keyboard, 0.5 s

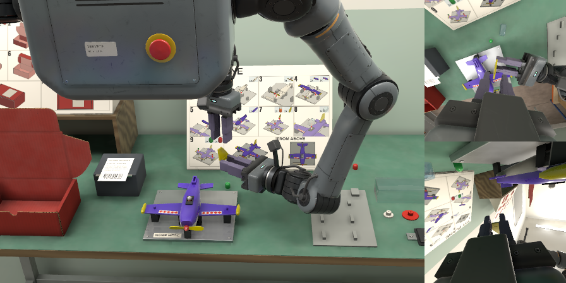R -4 816 1286, -81 0 59, -59 0 -81, 19. L -16 732 1286, 0 100 0, 81 0 -58, 26. Base. Camera 1737, -3 50 86, 100 5 0

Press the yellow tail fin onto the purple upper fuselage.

R> x19 L> f27
